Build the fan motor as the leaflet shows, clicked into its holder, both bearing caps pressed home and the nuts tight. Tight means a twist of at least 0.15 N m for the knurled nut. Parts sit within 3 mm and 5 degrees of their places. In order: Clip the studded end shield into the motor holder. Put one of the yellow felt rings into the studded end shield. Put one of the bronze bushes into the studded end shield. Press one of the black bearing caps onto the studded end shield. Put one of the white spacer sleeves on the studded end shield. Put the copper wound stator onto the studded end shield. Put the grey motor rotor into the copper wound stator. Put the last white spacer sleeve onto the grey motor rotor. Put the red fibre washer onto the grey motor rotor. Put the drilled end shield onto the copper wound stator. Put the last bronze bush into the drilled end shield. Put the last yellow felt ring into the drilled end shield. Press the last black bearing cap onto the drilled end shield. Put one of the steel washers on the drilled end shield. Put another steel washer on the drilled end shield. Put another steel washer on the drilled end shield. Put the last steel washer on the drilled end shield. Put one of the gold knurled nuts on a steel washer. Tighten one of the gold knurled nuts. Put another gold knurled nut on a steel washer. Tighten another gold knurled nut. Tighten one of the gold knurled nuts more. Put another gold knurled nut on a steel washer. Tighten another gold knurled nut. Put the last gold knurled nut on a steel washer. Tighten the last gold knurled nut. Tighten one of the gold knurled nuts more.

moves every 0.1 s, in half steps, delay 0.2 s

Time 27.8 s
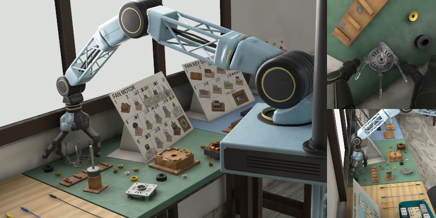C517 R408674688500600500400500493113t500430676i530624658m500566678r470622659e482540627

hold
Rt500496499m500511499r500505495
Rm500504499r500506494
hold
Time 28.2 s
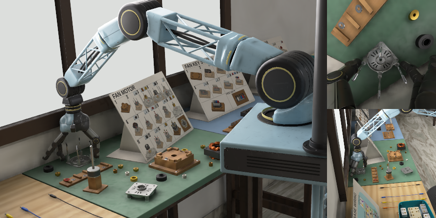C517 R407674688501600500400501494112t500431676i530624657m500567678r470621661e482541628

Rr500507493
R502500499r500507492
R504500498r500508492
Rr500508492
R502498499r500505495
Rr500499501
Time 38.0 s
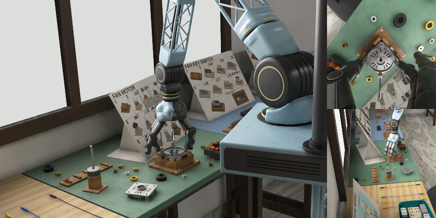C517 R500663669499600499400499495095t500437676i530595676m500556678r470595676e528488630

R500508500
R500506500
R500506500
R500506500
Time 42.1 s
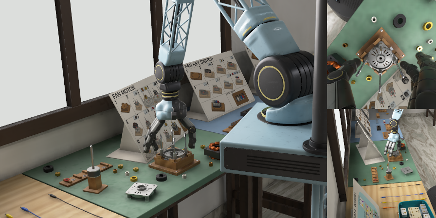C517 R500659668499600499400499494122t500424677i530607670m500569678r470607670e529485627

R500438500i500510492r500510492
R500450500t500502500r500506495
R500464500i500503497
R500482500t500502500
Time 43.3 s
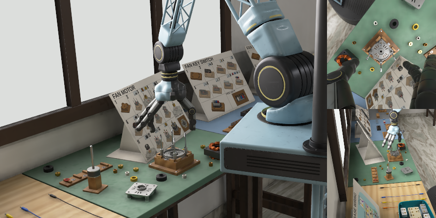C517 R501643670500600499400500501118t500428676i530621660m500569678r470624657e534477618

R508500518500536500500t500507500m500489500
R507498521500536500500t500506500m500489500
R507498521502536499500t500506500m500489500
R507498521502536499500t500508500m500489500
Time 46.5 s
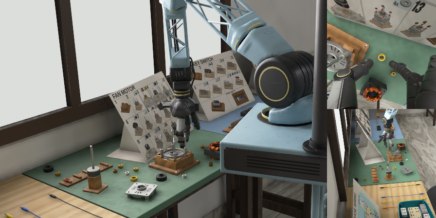C517 R512670700500600500526500596042t500466676i530625657m500531678r470623659e512505635

hold
hold
hold
R500504500
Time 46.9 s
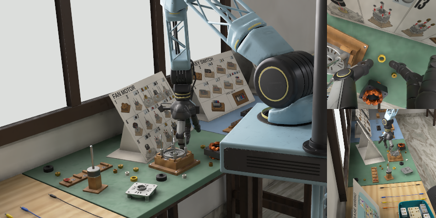C517 R512671700500600500527500596042t500466676i530625657m500531678r470623659e513505636

R498508501
R498512501
R498516501
R500518500
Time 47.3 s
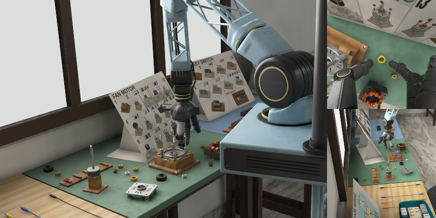C517 R512673700500600500527500596042t500466676i530625657m500531678r470623659e512507637

R500518500
R500514500
R498508501
R498504501
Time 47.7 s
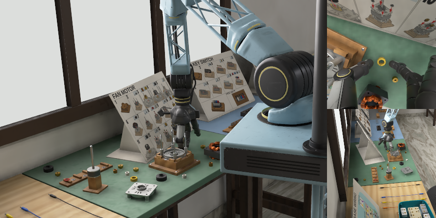C517 R512676700500600500527501596042t500466676i530625657m500531678r470623659e512509639

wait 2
Rt500503500m500497500r500502498
Rt500505500m500496500
hold
Rt500505500m500496500
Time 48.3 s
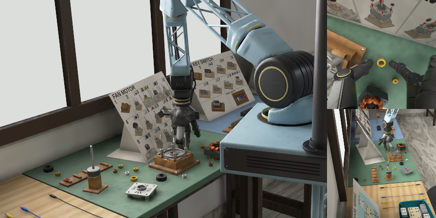C517 R511677700500600500527500596039t500468676i530625657m500529678r470622659e512509639

Rt500505500m500496500
Rm500496500
Rt500505500m500496500
Rt500505500m500496500
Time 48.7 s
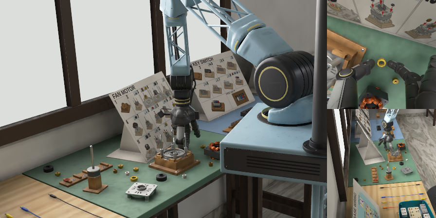C517 R511677700499600499527501596029t500472676i530625657m500525678r470622660e512509639

Rm500496500
Rt500505500m500496500
Rt500505500m500496500
Rt500501499m500498499
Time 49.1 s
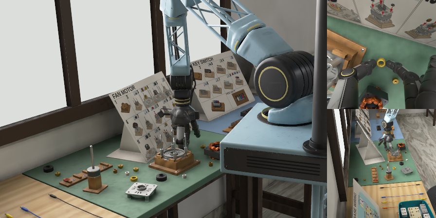C517 R511677700499600499527501596022t500476676i530625657m500521678r470622660e512509639

Rt500504498i500497503m500494497r500500499
Rt500506497i500493506m500490496r500496504
Ri500493506m500491497r500493506
Ri500492506r500493506
Ri500492506r500493505
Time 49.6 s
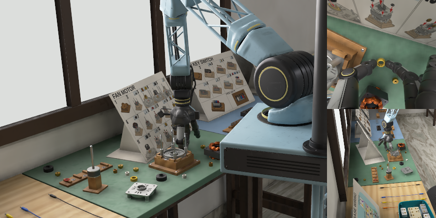C517 R511677700499600499527501596019t500476675i530620661m500519677r470618663e512509639

Ri500492506r500494504
Ri500492505r500497502
Ri500492505
hold
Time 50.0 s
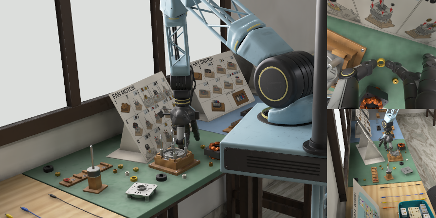C517 R511677700499600500527501596019t500477675i530611668m500519677r470607671e512509639

Ri500494503r500502498
hold
R500500500i500495502
R500496500i500495502
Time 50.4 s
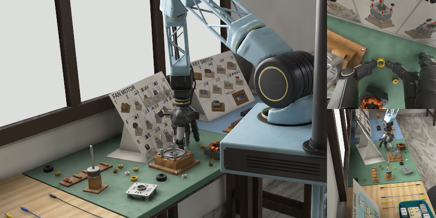C517 R511677700499600500527500596019t500477675i530602673m500519677r470604673e512509639

R500490500i500495502
R500484500
R500482500
R500482500
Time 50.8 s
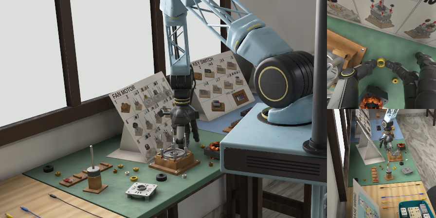C517 R511675700499600500527500596019t500477675i530596675m500519677r470602674e512508638

R502480499
R502480499
R500482500
hold
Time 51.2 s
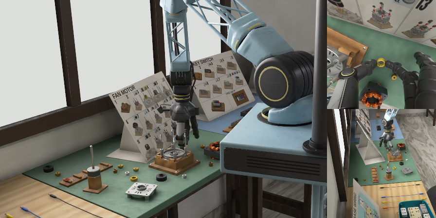C517 R512671700499600500527500596019t500477675i530595676m500519677r470602674e513505636

hold
R500500500
hold
hold
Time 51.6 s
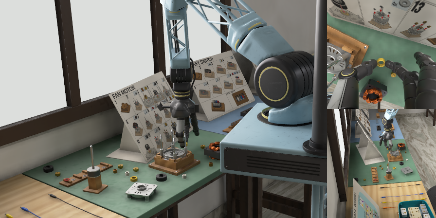C517 R512670700500600500527500596019t500477675i530595676m500519677r470602674e513505635

hold
R498488496500504500500
R499472494500508500500
R500454489500510500500
R500442489499514498500
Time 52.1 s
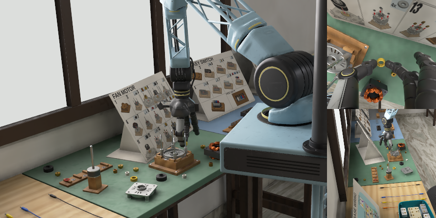C517 R511667700499600500529500596019t500477675i530595676m500519677r470602674e513503633

R497438488499516498500
R496438486500516500500e494464452
R495442480500516500500
R491446471499516498500
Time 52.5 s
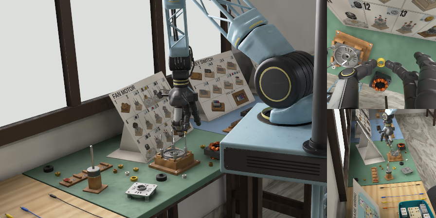C517 R511654697500600500540500592019t500477675i530595676m500519677r470602674e512495624

R486458460499516498500
R482470451500516500500
R480480446500516500500
R478488442499516498500
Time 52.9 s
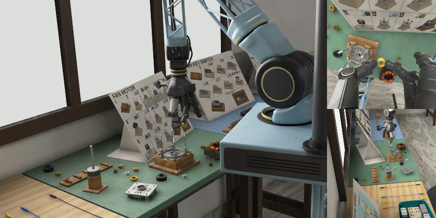C517 R508644689500600500551500586019t500477675i530595676m500519677r470602674e511487613

R477492440497514499500
R478496442498514501500
R480508446500514500500
R482524451499512498500
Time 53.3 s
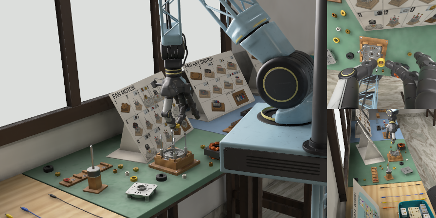C517 R503642676500600500561500580019t500477675i530595676m500519677r470602674e510484603

R487544466499508498500
R493556485
R499562498
R500562500
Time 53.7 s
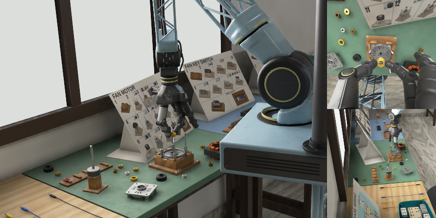C517 R501651669501600500566500575019t500477675i530595676m500519677r470602674e505487603

R500550500
R499534498
R500516500
R500504500
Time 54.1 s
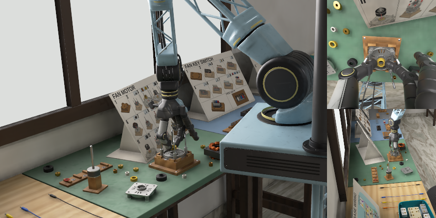C517 R500662669501600500566500576019t500477675i530595676m500519677r470602674e502493610

hold
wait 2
R502502499
R502506499
R502508499
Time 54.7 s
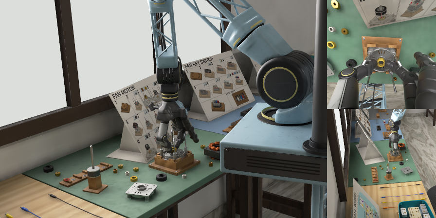C517 R500662669500600500565500576019t500477675i530595676m500519677r470602674e502493610

R502506499
hold
hold
R501500502
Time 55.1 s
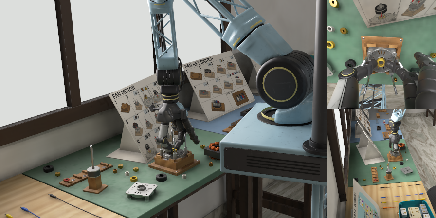C517 R501664669500600500565500576019t500477675i530595676m500519677r470602674e502494611

hold
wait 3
R501500502
R501502502
R500504500
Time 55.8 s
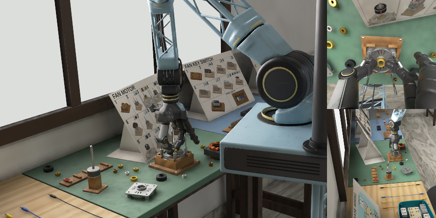C517 R501664669500600500565500576019t500477675i530595676m500519677r470602674e502494612

R500506500
hold
R498504501
hold
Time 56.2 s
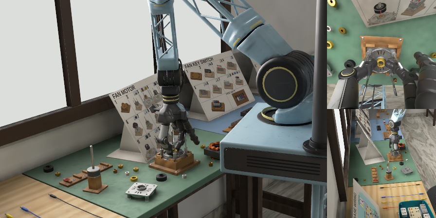C517 R501665669500600500566500576019t500476675i530595676m500518677r470602674e502495612

hold
hold
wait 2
R497502499
hold
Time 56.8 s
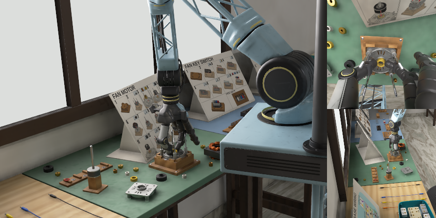C517 R501665669500600500566500576019t500476675i530595676m500518677r470602674e502495612

hold
R498502501
hold
hold
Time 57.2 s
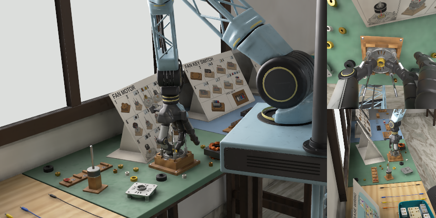C517 R501665669500600500566500575019t500476675i530595676m500518677r470602674e502495612

hold
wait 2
R498500501
R499500498
hold
